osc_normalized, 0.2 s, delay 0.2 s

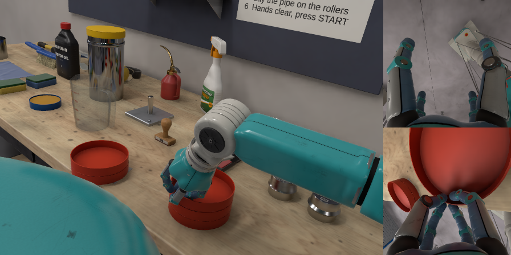R 534 -255 968, 44 23 -87, -87 35 -35, 8, tips 0 -9 124, 15 0 123, 0 12 124, -10 0 124. L 385 99 1152, 0 0 -100, 0 -100 0, 126, tips 0 73 123, 73 0 123, 0 -73 123, -73 0 123. Camera 23 -197 1348, 90 -13 -42, -9 -99 11

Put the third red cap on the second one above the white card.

[0.000, 0.000, 0.000, 0.000, 0.000, 0.000, 1.00, 0.000, 0.090, -0.067, -0.125, 0.000, -0.096, 0.000, -0.125, -0.098, 0.125, 0.000, -0.101, 0.000, 0.000, 0.000, 0.000, 0.000, 0.000, -1.00, 0.000, 0.000, 0.000, 0.000, 0.000, 0.000, 0.000, 0.000, 0.000, 0.000, 0.000, 0.000]
